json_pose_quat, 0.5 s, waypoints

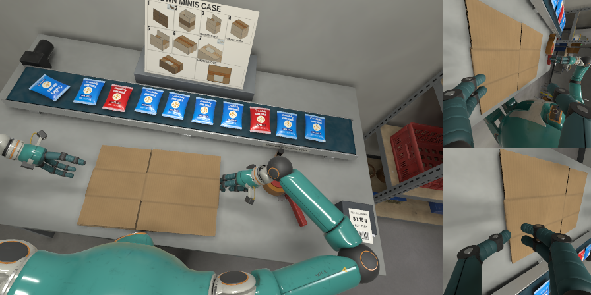R 396 -223 883, -3 52 -85, -3 85 52, 16, tips 0 -19 144, 12 14 145, -12 14 145. L 377 279 923, 3 -82 -57, 3 -57 82, 103, tips 0 61 146, 12 -60 147, -12 -60 147. Base. Camera 92 -134 1745, 47 -5 -88, 11 -99 11
{"right": {"position": [0.396, -0.223, 0.883], "rotation": [0.009, 0.017, -0.963, -0.270], "gripper": 0.016, "thumb": [0.000, -0.019, 0.144], "index": [0.012, 0.014, 0.145], "middle": [-0.012, 0.014, 0.145]}, "left": {"position": [0.377, 0.279, 0.923], "rotation": [0.463, 0.886, 0.020, 0.008], "gripper": 0.103, "thumb": [0.000, 0.061, 0.146], "index": [0.012, -0.060, 0.147], "middle": [-0.012, -0.060, 0.147]}, "base": [0.000, 0.000, 0.000]}

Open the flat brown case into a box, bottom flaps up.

{"right": {"position": [0.407, -0.214, 0.826], "gripper": 0.020, "thumb": [0.000, -0.019, 0.146], "index": [0.012, 0.018, 0.147], "middle": [-0.012, 0.018, 0.147]}, "left": {"position": [0.390, 0.276, 0.866]}}
